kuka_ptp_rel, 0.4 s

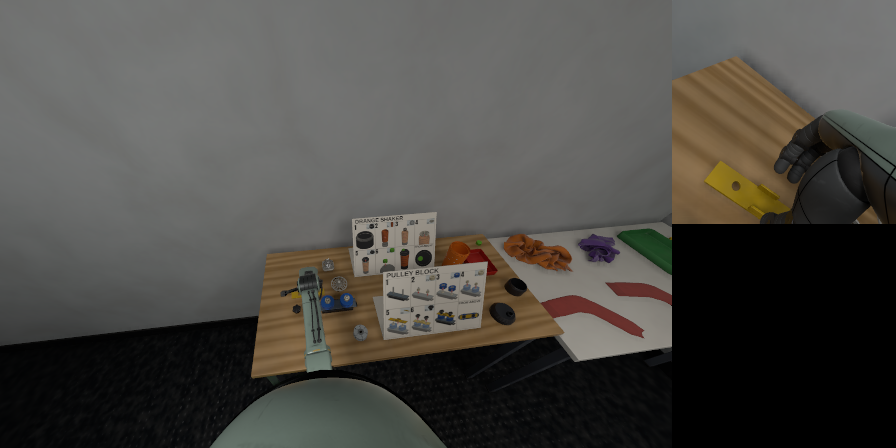R joints -7 13 78 -2 -52 4, 668 82 52, 2 0 -100, 100 6 2, 46, tips 20 24 149, 31 89 150, 8 89 149, -13 48 79. Torso joints 841. Base. Head -5 43. Camera 112 -7 976, 72 -6 -69, -8 -100 0

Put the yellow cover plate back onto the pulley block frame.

PTP_REL {A1 -0.10, A2 0.20, A3 -5.68, A4 -0.33, A5 6.66, A6 0.56}
GRIP(36.6)
SET_thumb({thumb_x 0.2, thumb_y 4.1, thumb_z -0.5})
SET_index({index_x 0.0, index_y -2.0, index_z 0.0})
SET_middle({middle_x 0.0, middle_y -2.0, middle_z 0.0})
